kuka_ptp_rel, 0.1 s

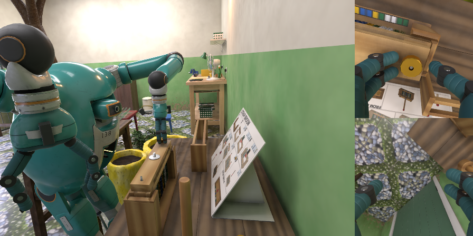R joints 79 123 -64 120 113 -83 -28, 310 -462 293, 0 0 -100, 68 74 0, 84, tips 0 -51 145, 12 50 147, -12 50 147. L joints 109 46 -85 121 -84 78 -159, 350 37 195, 0 0 -100, -24 97 0, 40, tips 0 29 145, 12 -28 147, -12 -29 146. Torso joints 457. Base. Camera 589 -726 504, -21 94 -28, 98 20 -6

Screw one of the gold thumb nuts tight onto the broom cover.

R: GRIP(84.1)
L: PTP_REL {A1 0.00, A2 -0.03, A3 -0.10, A4 -0.04, A5 -0.06, A6 -0.09, A7 6.21}
L: GRIP(40.1)
